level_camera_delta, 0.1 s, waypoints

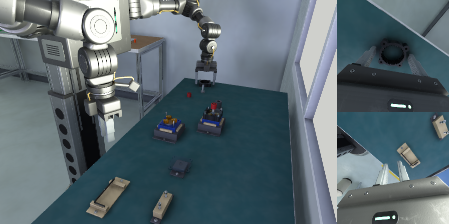R -166 369 560, 0 100 0, 61 0 -80, 26. L 217 498 1312, 0 100 0, 99 0 -11, 88. Base. Camera 515, 0 47 88, 100 -1 0

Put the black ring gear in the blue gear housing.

R500500500500500501500 L500499500499499500448 B500500500
